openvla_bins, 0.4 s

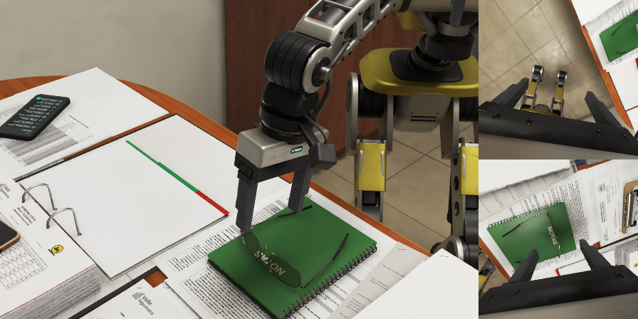R 42 69 730, -12 86 50, -79 22 -57, 80. L 372 -202 787, 0 82 57, -100 -4 5, 110. Camera 1337, 0 -82 -57

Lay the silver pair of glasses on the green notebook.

140 89 113 128 128 128 255 128 128 128 128 128 128 255
